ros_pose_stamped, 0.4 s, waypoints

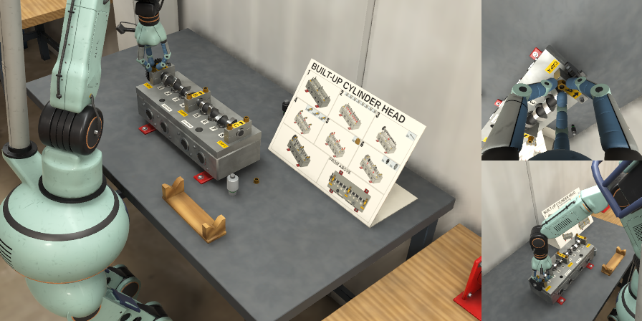R 363 275 1014, 3 5 -100, 97 23 4, 17, tips 0 -17 147, 15 8 147, -14 9 146. Base. Camera -476 -1208 1988, 49 61 -62, 79 -62 1
pose: {position: {x: 0.3626, y: 0.2755, z: 1.0139}, orientation: {x: -0.619, y: -0.785, z: -0.029, w: 0.006}}
gripper: {position: 0.0174}
thumb: {thumb_x: 0.0000, thumb_y: -0.0166, thumb_z: 0.1470}
index: {index_x: 0.0147, index_y: 0.0082, index_z: 0.1470}
middle: {middle_x: -0.0142, middle_y: 0.0086, middle_z: 0.1461}
base: {forward: 0.0000, left: 0.0000, turn_left: 0.000}

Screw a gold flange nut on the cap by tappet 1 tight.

pose: {position: {x: 0.3628, y: 0.2755, z: 1.0141}, orientation: {x: -0.193, y: -0.981, z: -0.028, w: -0.009}}
gripper: {position: 0.0176}
thumb: {thumb_x: 0.0000, thumb_y: -0.0168, thumb_z: 0.1470}
index: {index_x: 0.0140, index_y: 0.0077, index_z: 0.1469}
middle: {middle_x: -0.0144, middle_y: 0.0087, middle_z: 0.1460}
